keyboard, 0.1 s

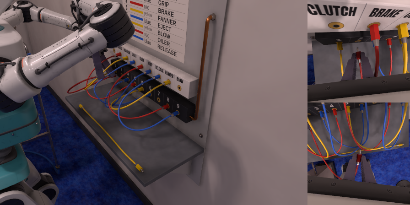R -201 427 887, 10 99 4, 34 1 -94, 14. L -203 546 1141, 45 89 -1, 59 -30 -75, 14. Camera 687, 0 53 85, 100 -1 0

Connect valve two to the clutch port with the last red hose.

R> w1 x14 L> d4 f2 w1 x14
